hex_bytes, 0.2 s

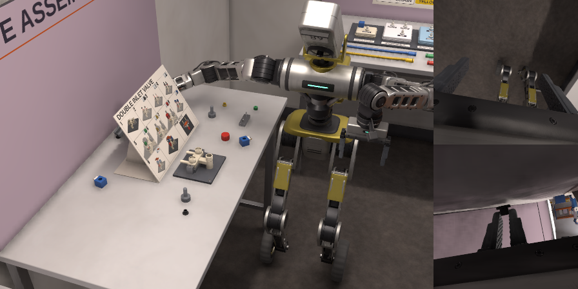R -437 1164 1725, -58 43 -69, 77 -1 -64, 12. L 412 910 1194, 0 100 0, -94 0 35, 110. Base. Camera 1190, -1 58 81, 100 2 0

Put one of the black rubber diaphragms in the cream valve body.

7BC82A72575D7BB7EEFFF800800800800800800000800800800
